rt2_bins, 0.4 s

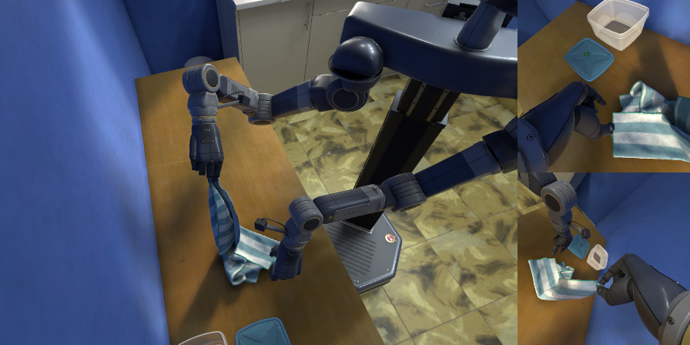R 408 -449 313, 25 -5 -97, 74 65 16, 0, tips 16 40 123, 16 54 124, 6 45 63, -10 43 56, -22 42 51. L 478 -245 76, -13 -38 -92, -88 -37 28, 24, tips 15 -20 125, 16 -74 126, 6 -43 75, -10 -41 66, -21 -39 60. Camera 721 -145 906, -51 -28 -81, -44 90 -3

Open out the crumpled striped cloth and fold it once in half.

0 128 128 128 128 128 128 255 128 128 128 128 128 128 128 128 128 128 128 128 128 128 128 127 112 110 125 131 136 192 128 128 128 128 128 128 128 128 128 128 128 128 128 128 128
